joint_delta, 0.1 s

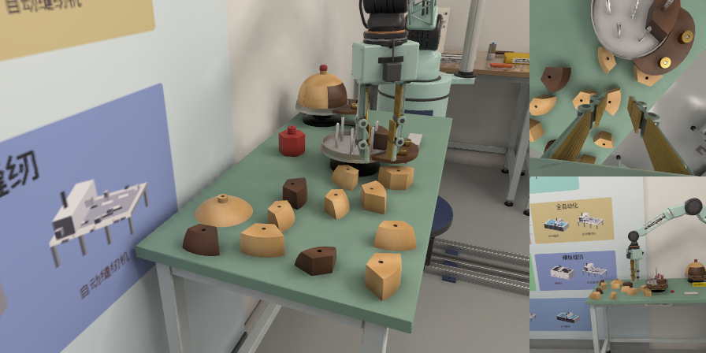R joints 16 50 69 2 60 150, 961 -259 129, 3 3 -100, -22 98 2, 49. Torso joints 41. Base. Camera 1923 -397 512, -90 -12 -43, -12 99 -2

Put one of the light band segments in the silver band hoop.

R493539444481522564522 B500500500
